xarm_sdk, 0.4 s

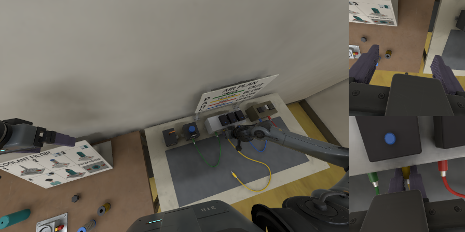R 328 -395 55, 26 2 -97, 9 -100 0, 14. L 329 348 489, 0 0 -100, 0 -100 0, 94. Base. Head -11 69. Camera 214 -11 856, 35 -7 -93, -19 -98 0
right.set_servo_cartesian([327.7, -395.4, 55.1, 179.8, -15.0, 5.5])
right.set_gripper_position(122)
left.set_servo_cartesian([329.1, 347.8, 489.2, 180.0, 0.1, 0.0])
left.set_gripper_position(850)
base.move(0.0, 0.0, 0.0)
head.move(-10.8, 68.8)

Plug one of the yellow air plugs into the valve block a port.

right.set_servo_cartesian([334.0, -394.4, 56.1, 179.8, -14.7, 5.5])
right.set_gripper_position(4)
left.set_servo_cartesian([330.4, 348.2, 490.0, 180.0, 0.0, 0.0])
base.move(0.1, 0.0, 0.0)
